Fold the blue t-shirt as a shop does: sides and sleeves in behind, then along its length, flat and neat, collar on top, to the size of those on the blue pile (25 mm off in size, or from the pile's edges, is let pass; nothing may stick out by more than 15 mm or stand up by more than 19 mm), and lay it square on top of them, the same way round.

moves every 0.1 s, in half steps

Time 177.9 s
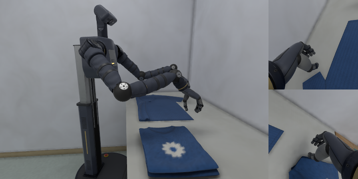C513 R582574444500600500599501484036t515521624i521573626m504572625r487573622l472575609e486539412 L609574562500600500418500557036t515479624i521428626m504428625r488428622l473425609e516545593

R519500564500492498500 L513500563500496500500
R522500569500492498500 L513502567500496500500
R524502571500490500500 L514502571500494500500
R525502573500490500500 L514502571500494500500
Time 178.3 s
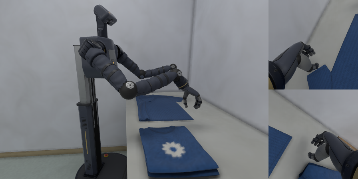C513 R587574458500600500600500491036t515521624i521573626m504572625r487573622l472575609e493539421 L612575576500600500416500555036t515479624i521428626m504427625r488427622l473425609e516542597

R523502573500490500500 L516500570500496500500
R520500569500492500500 L515500566500496500500
R519500566500492498500 L513500565500494500500
R518500560500492498500e526488538 L511500557
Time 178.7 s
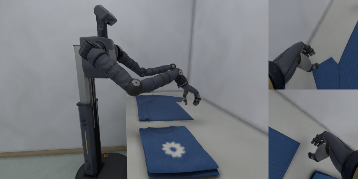C513 R592575473500600500600500497036t515521624i521573626m504572625r487573622l472575609e499538432 L616575591500600499414500551036t515479624i521428626m504427625r488427622l473425609e519537601

R519500553500492500500 L511500553502496500500
R515500546500494500500 L509500545
R512502538500496500500 L507500535500498500500
R506500521 L504500520
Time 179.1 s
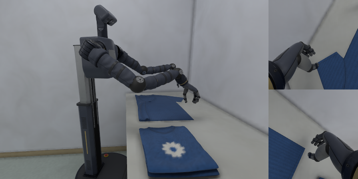C513 R595575483500600500600500502036t515521624i521573626m504572625r487573622l472575609e503535439 L618575601500600500413500550036t515479624i521428626m504427625r488427622l473425609e521532603

hold
hold
hold
L500502500
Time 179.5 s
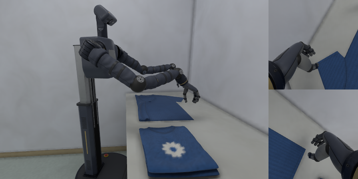C513 R595575484500600500600500502036t515521624i521573626m504572625r487573622l472575609e504535440 L618575602500600500413500550036t515479624i521428626m504427625r488427622l473425609e521532603

R500508502e500508498 L500510502e500510500
R500524500e500524498 L500522500e500524500
R500540498e498538498 L500538500e498540500
R500550498e498546500 L500550500e498546498
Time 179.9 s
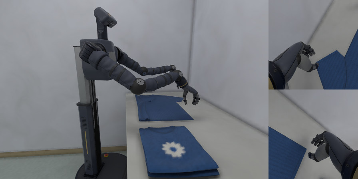C513 R595580484500600500600500502036t515521624i521573626m504572625r487573622l472575609e504540439 L618580602500600500413500549036t515479624i521428626m504427625r488427622l473425609e521536603

R500554500e496548503 L500554500e500548498
R500552502e498546502 L500550500e500546498
R500544500e500544500 L500544500e500544500
R500540500e500544498 L500542500e498544500
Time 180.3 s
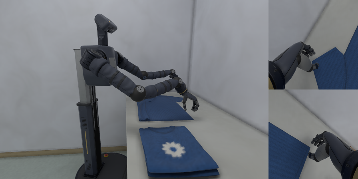C513 R595591484500600500600500502036t515521624i521573626m504572625r487573622l472575609e503550440 L618591602500600500413500550036t515479624i521428626m504427625r488427622l473425609e521546602

R500538500e500544498 L500538500e498544500
R500532500e502540498 L500530498e498542502
L500514500e498524502
hold
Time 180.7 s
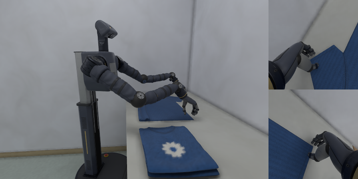C513 R595598484500600500600500502036t515521624i521573626m504572625r487573622l472575609e504558439 L618598602500600500413500549036t515479624i521428626m504427625r488427622l473425609e521555603

R498498500 L498498500
hold
hold
R502506498 L500506500
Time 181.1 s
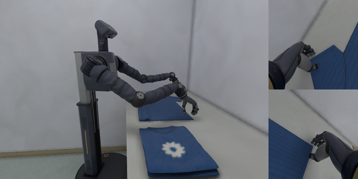C513 R595597484500600500600500502036t515521624i521573626m504572625r487573622l472575609e504557439 L618597602500600500413500549036t515479624i521428626m504427625r488427622l473425609e521554603

R504512497500498500500 L500512500
R504516497 L500516500
R502518498 L500518500
R502520498 L500520500
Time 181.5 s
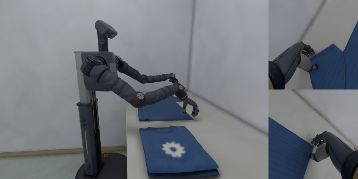C513 R596600484500600500600500503036t515521624i521573626m504572625r487573622l472575609e503558440 L618601602500600500413500550036t515479624i521428626m504427625r488427622l473425609e521555602

R502522498 L500522500502498500500
R500522500 L500520500
R500520500 L498518498500500500500
R500516500 L500516498
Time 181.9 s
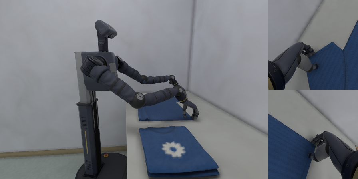C513 R596605484500600500600500503036t515521624i521573626m504572625r487573622l472575609e503559441 L618605602500600500413500549036t515479624i521428626m504427625r488427622l473425609e521556601

R500514500 L500514500
hold
R500508498500500500500
hold
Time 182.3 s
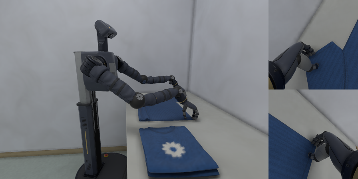C513 R596606484500600500600500503037t515521624i521573626m504572625r487573622l472575609e503560441 L618606602501600500413501549036t515479624i521428625m504428625r488427622l473425609e521556601

Li501499500
Rt501504500i500495499m500496500r500495500l500496500 Lt500496500i501504500m500504500r500505500l500503500
R496508499t500505500i500494500m500495500l500495500 L496508501t500495500i500505500l500504500
R494506499m500495500r500495500l501495500 L495506503m500505500r500506500l500504500
R492506500t500504500i500496500m500495500r500494500l501495500 L493506505t500496500i500505500m500504500r500506500l500505500
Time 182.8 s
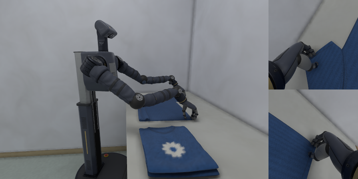C513 R595606484500600500600500503027t514525624i521567626m504567625r488567622l472569609e502560441 L617606602501600500413501549027t515474624i521433625m504433625r488433622l473429609e521556601

R491508498t501504500i500494500m500495500l500495500 L493508505t500496500i500505500m500504500r500506500l500505500
R491506498m500495500r500494500l500495500 L491506506t500496500i500505500m500504500r500506500l500505500
R491506498t500503500i500495500m500495500r500494500l500495500 L491506506t500496500i500505500m500504500r500506500l500505500
R492506500t500502501i500494500m500495500r500494500l500494500 L491508506t500497500i500505500m500504500r500506500l500506500
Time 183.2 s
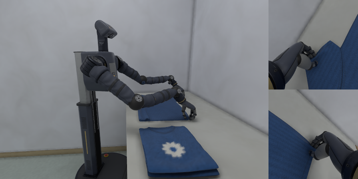C513 R594606483501600500600499503015t515531624i521561626m504561625r487559622l472563609e501561439 L616606603501600500413501549016t515469624i521439625m504438625r488441622l472436610e519557603

R492506500t500502501i500494500m500495500r500494500l500494500 L491508506t500496500i500505500m500504500r500506500l500506500
R491506498t500502501i500494500m500495500r500494500l500494500 L491506506t500496500i500505500m500504500r500506500l500506500
R491508498t500503500i500494499m500495500r500494500l500494500 L491506504t500496500i500505500m500504500r500506500l500506500
Rt500504500i500494499m500495500r500494500l500494500 L495508503t500496500i500505500m500504500r500506499l500506500
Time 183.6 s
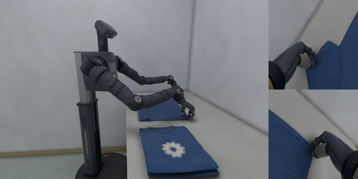C513 R592606483501600500600499503003t515536624i521554626m504555625r487552622l472555610e500562438 L615606604501600500413501549006t515465624i521445626m504443625r488449622l472444610e518558604

Rt500504500i500494499m500495500r500494499l500494500 Lt500496500i500505500m500504500r500506499l500506500
Rm500494500l501495500 Lt500496500i500506499m500504500l501506500
Rt500505500i500494499m500494500 Lt500495500i500507498m500504500
R498508498t500508497m501497498 Lt500494499m500505500
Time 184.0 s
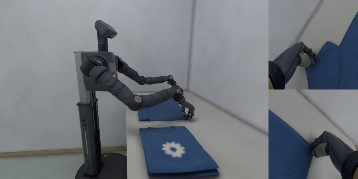C513 R592605483501600500600499503000t515536625i521552626m503551627r487547621l473549610e500562438 L615606604501600500413501549000t515463625i522448626m504447625r488453621l473451610e517558604

Rt502524491i498486495m501493496 Lt500498499i500502499m500505500
Rt504537482i497479490m501489493 Lm500506500
Rt505540479i498477488m501487493 Lt500489497i499505498m500502499
Ri498477489 Lt502474490i498512495m500504496
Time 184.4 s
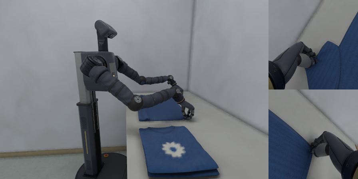C513 R592606483501600500600499503000t516539625i522552626m505549625r487547621l473549610e500562438 L614606604501600500413501549000t515463625i521448626m504450626r488453621l473451610e518558604

R500506500m502490495 L498502502t504462482i498519491m501507494
R500502500 L498492502t505461479i498522490m501509495
R500496500 L496480501
R498490498 L496468501500496500500i499523489
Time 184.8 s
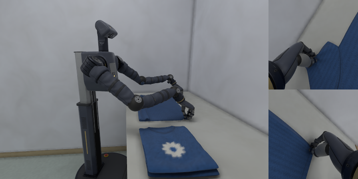C513 R592605483500600500600500503000t518539625i522552626m508549626r487547621l473549610e500562438 L614604604500600500413500549000t515460624i521446626m504450625r488453621l473451610e517559605

R496484499500500498500 L492462500500492498500m501509495
R496482499501500496500 L489458498499490496500t505462479i498525488
R494482499501500496500 L485458499497488496500
R494484499501500496500 L485462499497488496500
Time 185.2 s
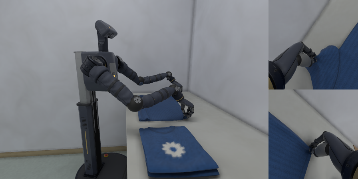C513 R591601483503600500600497503000t518539625i522552626m508549626r487547621l473549610e499562436 L612594604503600499409503541000t516460624i521446627m505450625r488453621l473451610e513560608

R494486499499500496500 L485468499497490496500m500510495
R494488499499500496500 L486472501497492496500
R494492499 L490480500500494498500
hold
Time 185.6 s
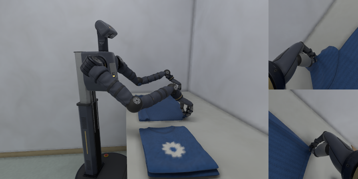C513 R590599483505600500600495503000t518539625i522552626m508549626r487547621l473549610e498563435 L609589604505600499407505536000t516460624i521446627m505450625r488453621l473451610e509562610

hold
hold
hold
hold
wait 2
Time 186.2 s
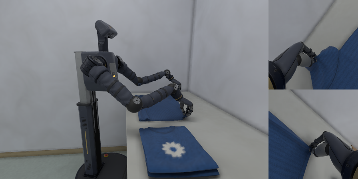C513 R590599483505600500600495503000t518539625i522552626m508549626r487547621l473549610e498563435 L609589604505600499407505536000t516460624i521446627m505450625r488453621l473451610e509562610

R498494500500500498500 L492488502500496498500
R494490501501500496500 L482476502499492496500
R490488500501500494500 L474468503499492496500
R488488500501500494500 L470468502497490496500
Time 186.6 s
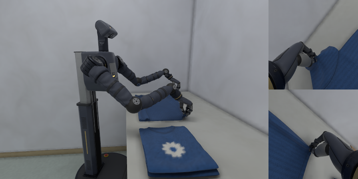C513 R589597483508600500600492503000t518539625i522552626m508549626r487547621l473549610e497564433 L606585604507600498406507532000t516460624i521446627m505450625r488453621l473451610e506563612

R488488500499500494500 L467468500497488495500
R486488501499500494500 L464468501499488494500
R484488499501500494500 L457468500499488494500
R481488498501500494500 L453470497497486495500
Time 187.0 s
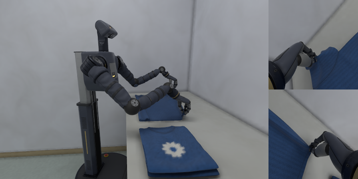C513 R586595483512599500599488503000t518539625i522552626m508549626r487547621l473549610e495565431 L599578605512599498404512523000t516460624i521446627m505450625r488453621l473451610e498566616

R479490498501500496500e488502482 L448472496497486496500
R477490498501500496500 L442474495499486496500
R477492496501500494500 L438478496499486494500
R475494499501500494500 L434484495499486494500
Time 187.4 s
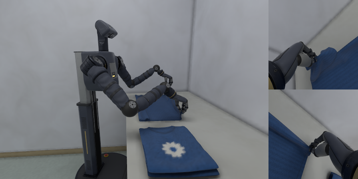C513 R582593483517599501599483503000t518539625i522552626m508549626r487547621l473549610e491566427 L586572604517599498402517513000t516460624i522446627m505450625r488453621l473451610e488570618

R473496499499500494500 L432492495499486496500e444528493
R473498497499500494500 L429498494501486496500
R473502497501500494500 L429502494501486494500
R473504497501500494500 L429504494499486494500
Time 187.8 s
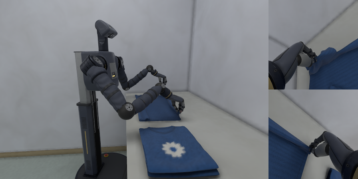C513 R576592483521598501598479503000t518539625i522552626m508549626r487547621l473549610e487569424 L572571603522598500402522502000t515460624i522446627m505450625r488453621l473451610e474576616

R473502499501500494500 L431508493499484494500
R473502499501500494500 L434510495501484496500
R475506499501500494500 L436516495501486496500
R477508498499500494500 L440522496501486496500
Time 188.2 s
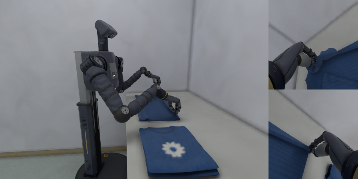C513 R571593483526597501596474503000t518539625i522552626m508549626r487547621l473549610e482572422 L557573602526596503404526491000t515459624i522446627m505450625r488453621l473451610e459582611

R479510498499500494500 L444526497501486496500
R479510498501500494500 L448530496501488496500
R481512498501500494500 L454532495501488496500
R485512499 L460530496501488496500
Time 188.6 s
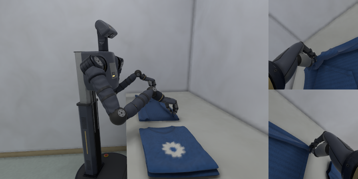C513 R566595482531595501595469503000t518539625i522552626m508549626r487547621l473549610e477574420 L546579601529595506406530482000t515459624i522446627m505450625r488453621l473451610e443585601

R487512498499500496500 L465530497501490496500
R488512500501500496500 L469530498501490496500e440494467
R490510500501500496500 L475528497501492496500e444486487
R492510500499500496500 L479526496502494498500e453482499
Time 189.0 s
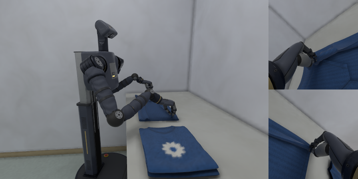C513 R564598482533594501594467503000t518539625i522552626m508549626r487547621l473549610e473576420 L539586601532594509409533475000t515459624i522446626m505450625r488453621l473451610e430584594

R496506499 L487516498500496500500e472488504
hold
hold
hold
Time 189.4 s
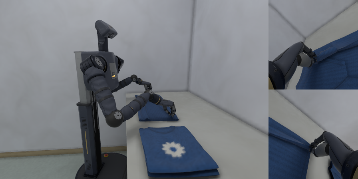C513 R563598482534594501594466503000t518539625i522552626m508549626r487547621l473549610e472576419 L538588601532594510410534474000t515459624i522446626m505450625r488453621l473451610e426582595

hold
hold
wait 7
R498502500502500498500 L496508501500498498500e489496498
R496506501 L492516502500496498500e479490498
